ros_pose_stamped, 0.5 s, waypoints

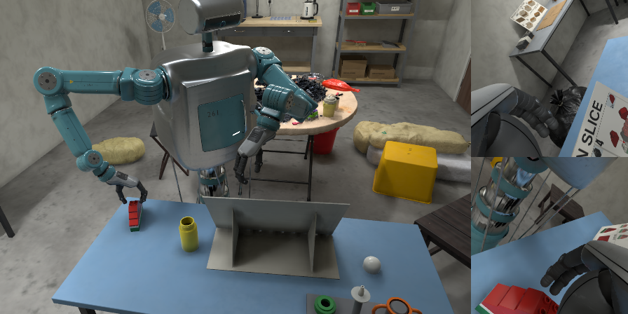R 60 -377 91, 0 1 -100, 47 88 1, 45, tips 15 17 124, 24 77 125, 6 77 125. L 479 -133 338, 0 0 -100, -25 97 0, 48, tips 15 -15 124, 24 -78 126, 6 -78 125. Base. Camera 1100 -588 859, -72 47 -52, 56 82 -3
right_pose: {position: {x: 0.0599, y: -0.3766, z: 0.0913}, orientation: {x: -0.240, y: -0.971, z: -0.004, w: 0.001}}
right_gripper: {position: 0.0453}
right_thumb: {thumb_x: 0.0146, thumb_y: 0.0167, thumb_z: 0.1241}
right_index: {index_x: 0.0236, index_y: 0.0769, index_z: 0.1253}
right_middle: {middle_x: 0.0065, middle_y: 0.0771, middle_z: 0.1249}
left_pose: {position: {x: 0.4795, y: -0.1334, z: 0.3378}, orientation: {x: -0.127, y: 0.992, z: 0.000, w: 0.001}}
left_gripper: {position: 0.0478}
left_thumb: {thumb_x: 0.0153, thumb_y: -0.0154, thumb_z: 0.1238}
left_index: {index_x: 0.0237, index_y: -0.0783, index_z: 0.1257}
left_middle: {middle_x: 0.0064, middle_y: -0.0782, middle_z: 0.1251}
base: {forward: 0.0000, left: 0.0000, turn_left: 0.000}

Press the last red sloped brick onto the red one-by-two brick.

right_pose: {position: {x: 0.0377, y: -0.4163, z: 0.1650}, orientation: {x: -0.240, y: -0.971, z: -0.004, w: 0.001}}
right_gripper: {position: 0.0472}
right_thumb: {thumb_x: 0.0147, thumb_y: 0.0151, thumb_z: 0.1241}
right_index: {index_x: 0.0236, index_y: 0.0779, index_z: 0.1253}
right_middle: {middle_x: 0.0064, middle_y: 0.0782, middle_z: 0.1248}
left_pose: {position: {x: 0.4793, y: -0.1332, z: 0.3377}, orientation: {x: -0.127, y: 0.992, z: -0.001, w: 0.001}}
left_gripper: {position: 0.0480}
left_index: {index_x: 0.0241, index_y: -0.0780, index_z: 0.1257}
left_middle: {middle_x: 0.0064, middle_y: -0.0774, middle_z: 0.1250}
